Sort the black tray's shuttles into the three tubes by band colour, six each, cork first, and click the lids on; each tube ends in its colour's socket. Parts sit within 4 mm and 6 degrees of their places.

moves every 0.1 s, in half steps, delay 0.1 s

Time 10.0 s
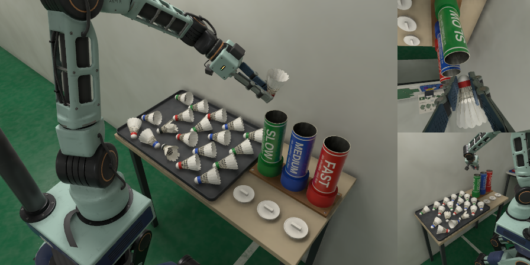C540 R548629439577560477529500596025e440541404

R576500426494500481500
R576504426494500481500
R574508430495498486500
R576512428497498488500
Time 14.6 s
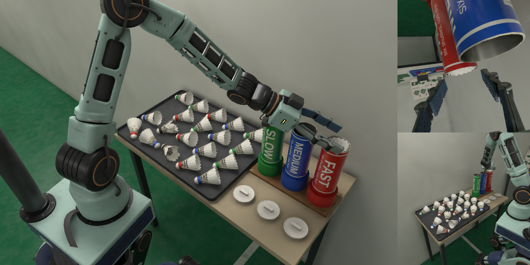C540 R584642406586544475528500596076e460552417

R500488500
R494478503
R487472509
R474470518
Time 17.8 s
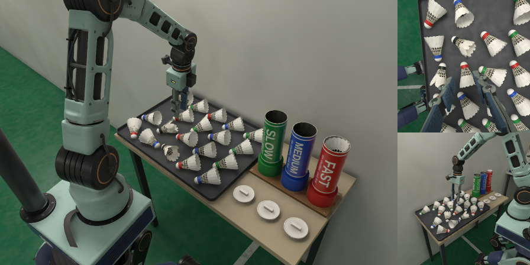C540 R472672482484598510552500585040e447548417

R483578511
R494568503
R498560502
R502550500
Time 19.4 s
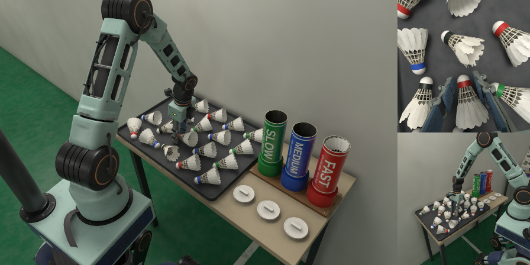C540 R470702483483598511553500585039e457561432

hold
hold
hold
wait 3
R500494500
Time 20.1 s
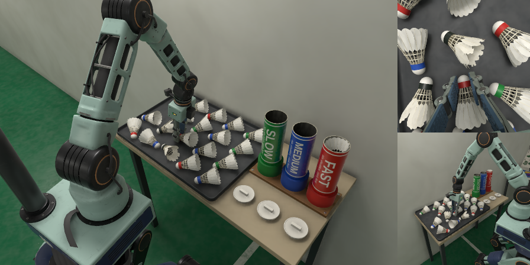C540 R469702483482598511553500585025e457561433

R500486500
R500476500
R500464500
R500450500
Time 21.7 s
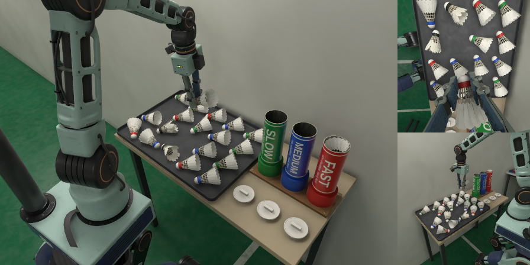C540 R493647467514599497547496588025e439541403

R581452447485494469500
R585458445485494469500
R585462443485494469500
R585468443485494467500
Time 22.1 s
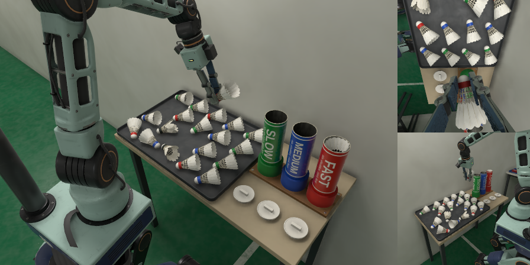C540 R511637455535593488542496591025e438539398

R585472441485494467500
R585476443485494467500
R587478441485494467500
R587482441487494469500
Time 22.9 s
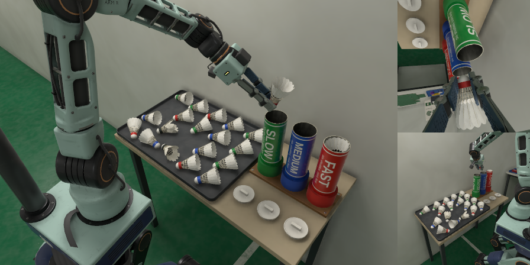C540 R549629430573564476533497594025e440539398

R585500443488494477500
R587506441490496479500
R587512441492496481500
R581518445493496483500
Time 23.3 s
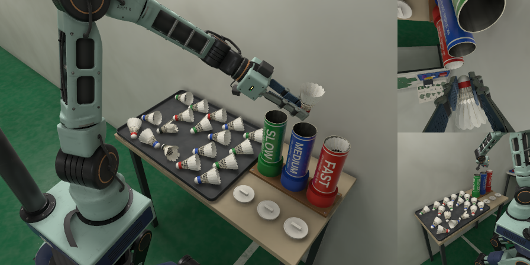C540 R568629418583550474530500595025e446542406

R574524450495496488500
R562532457497498492500e540532548
R547538468e539530539
R530540478e534526529
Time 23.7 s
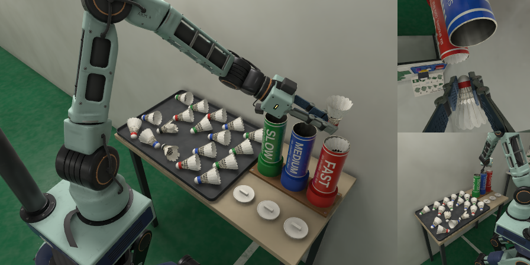C540 R581635409586543474528500596025e454549415

R515538487e527518518
R507530493e519512512
R502518496e511508507
R500510498e504504502
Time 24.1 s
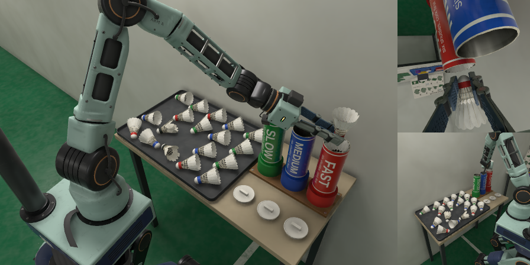C540 R584641407586543474528500596025e459552418

R500504500500500500540e502502500
R500500500500500500540
R500500500500500500540
R500500500500500500540
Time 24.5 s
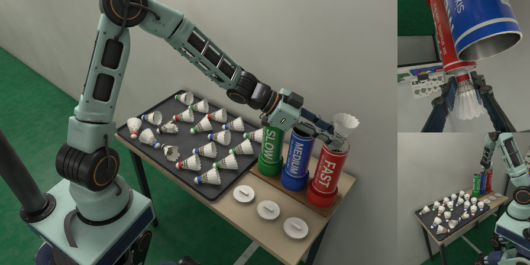C540 R584642407586543474528500596045e459552418

R500500500500500500531
hold
hold
hold
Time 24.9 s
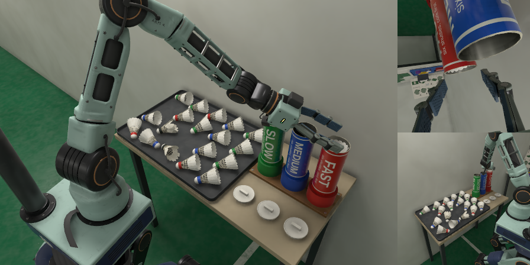C540 R584642407586543474528500596076e459552418

hold
hold
R500494500
R498488502
R494480505
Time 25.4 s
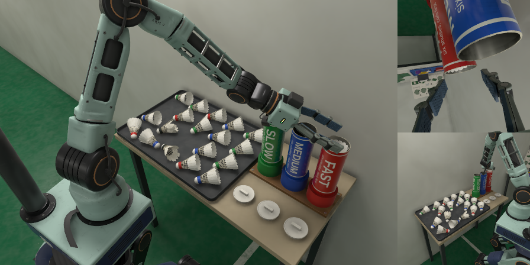C540 R584641407586543474528500596076e458551417

R489474511
R476470522500500502500
R463472533
R452476546501500506500
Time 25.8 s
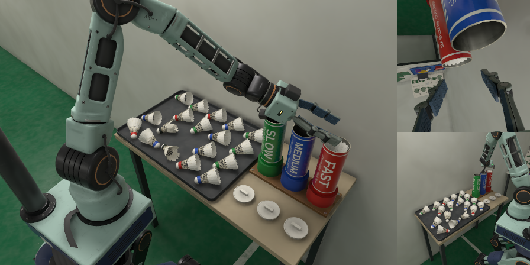C540 R580635410586544475528501596076e452548414

R441482555501498510460
R435488561501498514500
R428494564503500516500
R424498570502500518500
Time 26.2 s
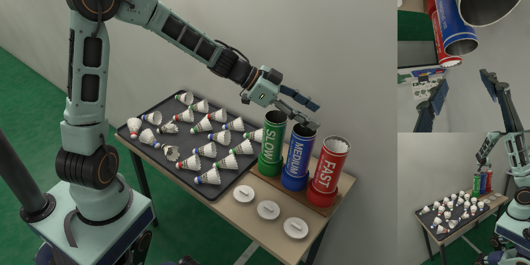C540 R567632422583551476527502596060e445543407

R424500572502500520500
R426502572502500522500
R426506572504498524500
R426508572504498526500
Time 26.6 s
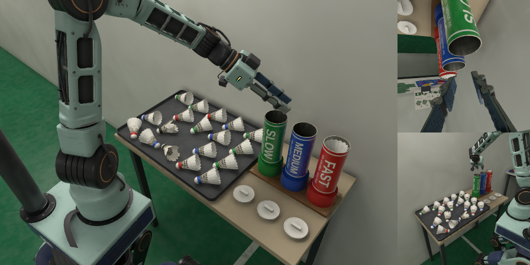C540 R550632437574563478526504596036e441541404

R426510570504498528500
R424512572503498530500
R428512568504500528500
R428514570504500528500
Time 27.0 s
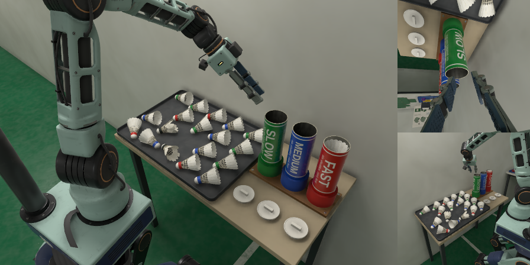C540 R533634452560578481523506597036e441542406

R426518570503498530500
R426520568505498531500
R424520570505498533500
R424522570505498531500
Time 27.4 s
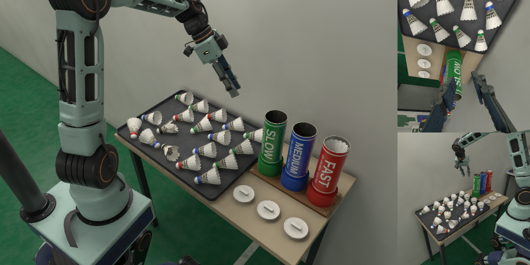C540 R517637467542589484520508598036e442544411

R426524570503498530500
R426528568503498530500
R430530566504500528500
R428534566506500529500
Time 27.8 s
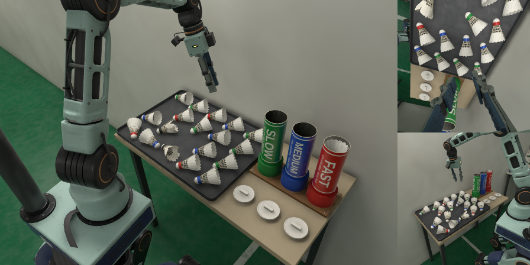C540 R501642482521597486517510598036e445549420

R428536568506498529500
R433538563504498524500
R435542561504498522500
R435548561504498522500
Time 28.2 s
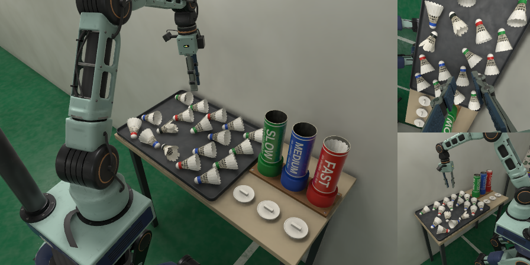C540 R485650496502599489514511598036e448556429

R437554561504500522500
R441562557504500518500
R445568552505500516500
R456572542503500512500
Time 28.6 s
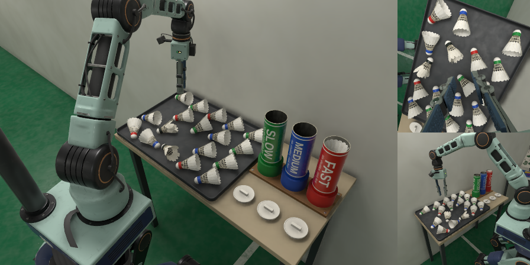C540 R472663508487599491511511599036e451565439

R465572531503500510500
R478566520
R487560511
R494552505
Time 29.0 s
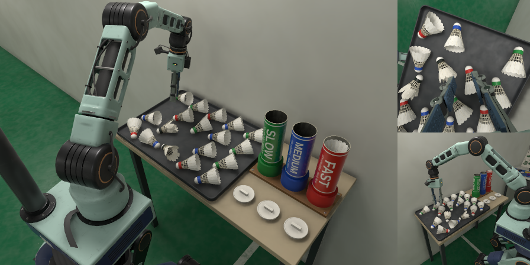C540 R465677515481598492511510599036e452573445

R498540500
R500526498500500500500
R500518500
hold
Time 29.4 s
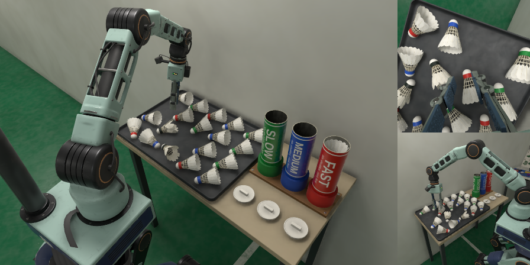C540 R465685515481598492511511599036e452576447

hold
hold
R502504500
R502508500
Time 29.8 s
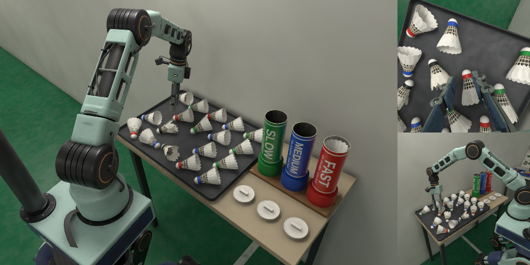C540 R465686515481598492511510599036e452576447

R500516498
R500522498
R500532500
R500536500
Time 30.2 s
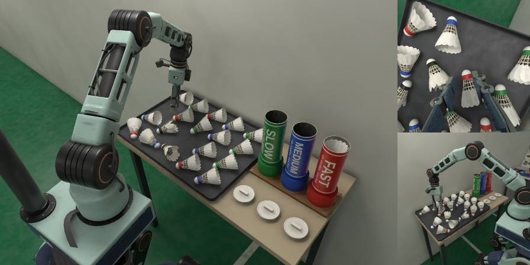C540 R465690515481598492511510599036e453578449

R500538498
R500538498
R500534500
R500528502
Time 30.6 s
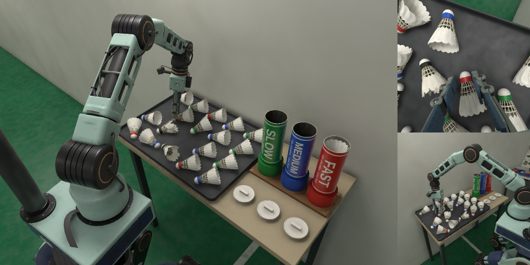C540 R465698514481598492511511599036e454582451

R500518500
R500510500
hold
R500502500
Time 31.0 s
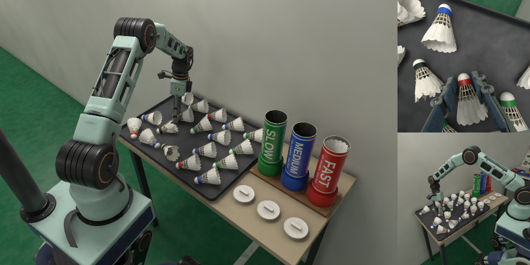C540 R465702515481598492511510599036e454584452

R500500500500500500485
hold
hold
hold
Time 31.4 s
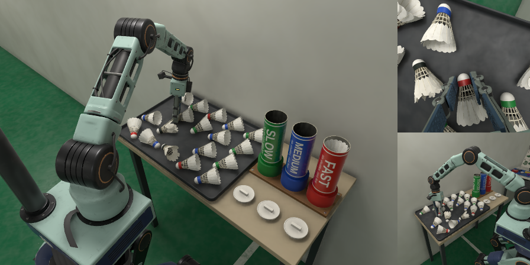C540 R465702515481598492511510599025e454584452

hold
hold
R500496500
R500488500
R500476500
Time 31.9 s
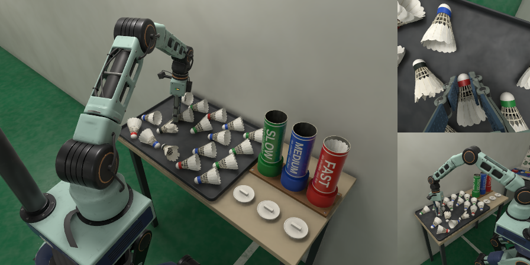C540 R465700515481598492511510599025e454583451

R500464500
R500450500
R500440500
R504426496
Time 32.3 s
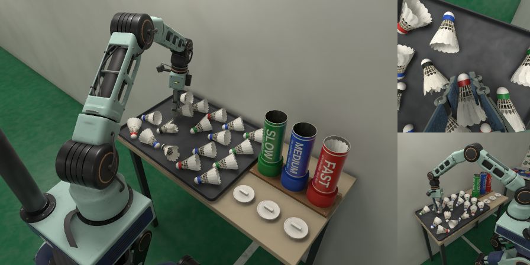C540 R465690515482598492511510599025e453578448

R509418491498500498500
R519412484499500492500
R528410474499500488500
R537412465497500486500
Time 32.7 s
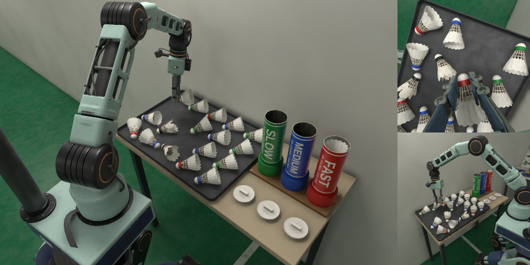C540 R469671511487599492511510599025e450567441

R546416458495500484500
R554428450496502480500
R561432445496502478500
R563440441494502477500
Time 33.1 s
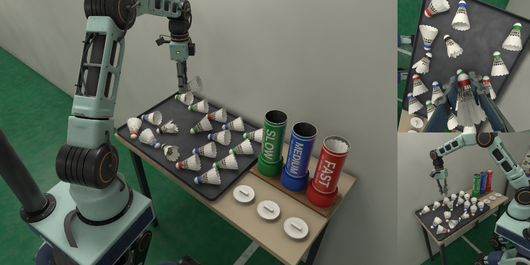C540 R480655501501600490514509599025e446557431

R567446437494502475500
R569452440494502473500
R571454440494500471500
R572460436494500471500
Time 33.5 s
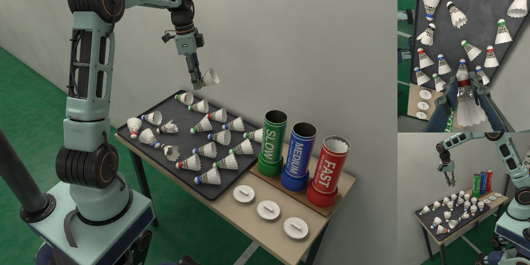C540 R495644488520597487517510598025e443550422

R572464432496502472500
R572468432496502472500
R574470432495502469500
R574474432495502467500
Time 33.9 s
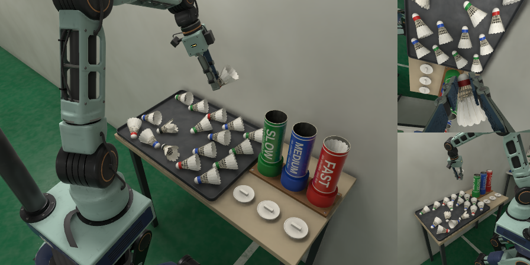C540 R511636473539591484520508598025e440545413

R576476432495502467500
R576478432495502469500
R578480432494502471500
R578482428497502470500
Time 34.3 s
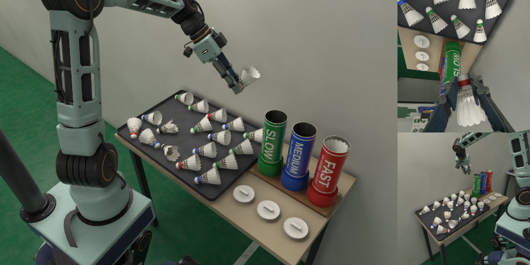C540 R528632458558579480523507597025e439542407

R576484428497502470500
R572488430496502472500
R576492430496502472500
R576494430496502474500
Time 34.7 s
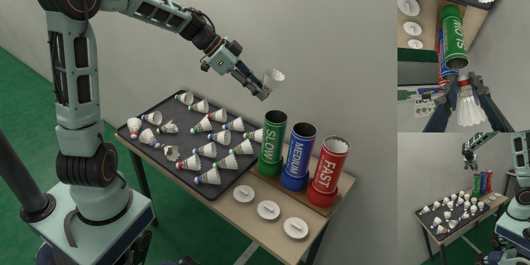C540 R544629442573564478526504597025e439541403

R578498428496502476500
R576500430496500478500
R578504428496500480500
R576508430498502482500
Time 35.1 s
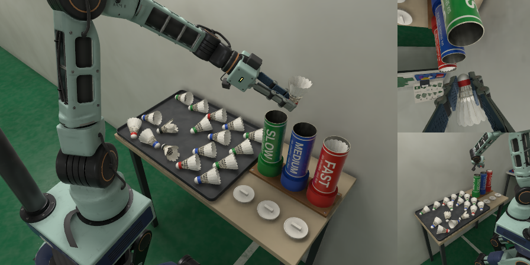C540 R561629427583551476527503596025e442542407

R574512432500502482500
R570518436499500486500
R563524443499500490500
R554530450
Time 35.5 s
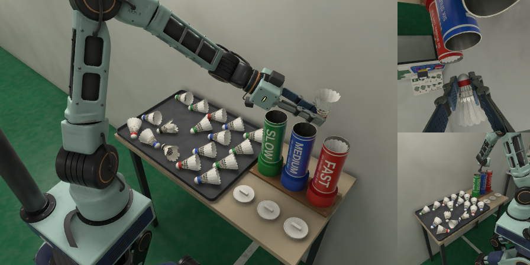C540 R576632413587542474528501596025e449547415

R543532462
R528534474
R517534485
R508526495
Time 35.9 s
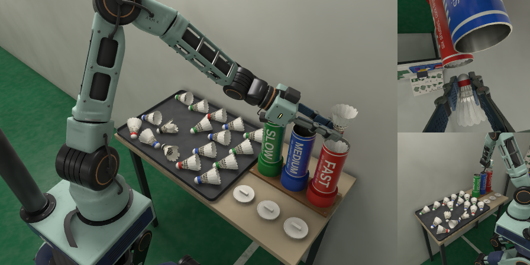C540 R583640407587541474528500596025e457552419

R504516496
hold
R498502500500500500540
R498500500500500500540
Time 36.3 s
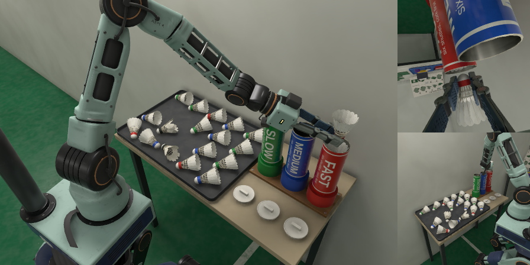C540 R583642407588541474528500596025e458553420

R500500500500500500540
R500500500500500500540
R500502500500500500534
hold
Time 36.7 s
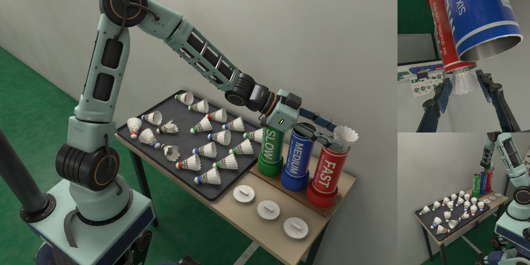C540 R583642407588541474528500596070e458553420

R500500500
hold
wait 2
R500494500
R500488500
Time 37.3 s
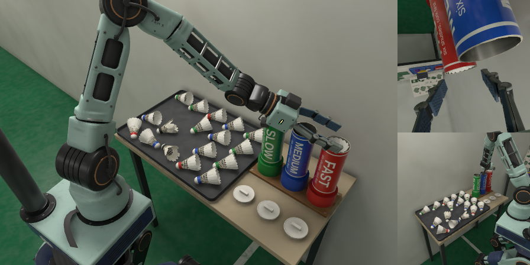C540 R583641407588541474528500596076e458553420

R494478501
R486472505
R471468508500500502500
R457470512501498506500
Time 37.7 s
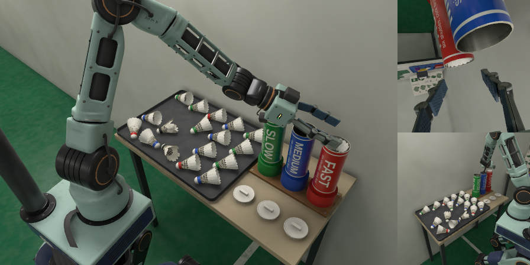C540 R580636408587541474528500596076e453549416

R440474519501498510500
R428482524503498514460
R415492529502498518500
R409498530504496522500
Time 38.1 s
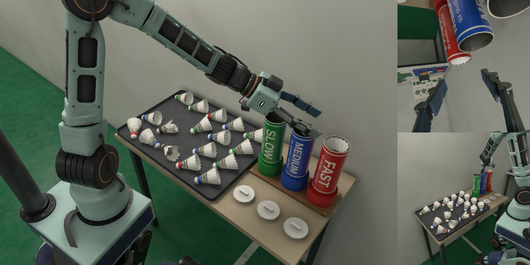C540 R565632413583550477526501597068e443541403

R403502534506494529500
R405506534505494533500
R405512534505496535500
R403514536507494535500
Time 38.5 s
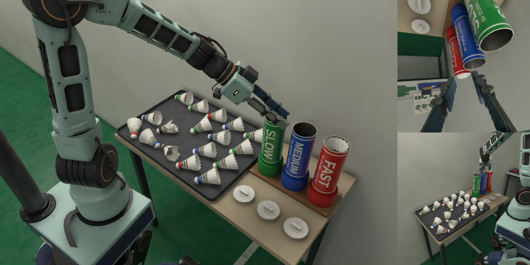C540 R544633420571568483521502598036e437537386

R407516534507494535500
R411520533507494537500
R413522533505494537500
R411524531507494537500
